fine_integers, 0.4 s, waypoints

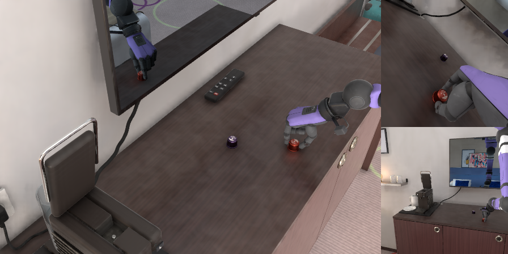R 73 -242 941, 2 -8 -100, 29 -96 8, 10, tips 15 24 121, 16 65 122, 7 32 76, -8 29 69, -16 30 59. Camera 953 51 1779, -60 -45 -66, -60 80 0
7284,-24187,94085,30322,4437,93,970,1524,2393,12147,1563,6540,12246,657,3187,7592,-812,2859,6891,-1649,3004,5922

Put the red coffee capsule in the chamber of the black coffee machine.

9911,-24578,99496,29505,5809,62,0,1606,3352,11921,1726,5585,12041,659,3128,7181,-809,2794,6493,-1643,3107,5750
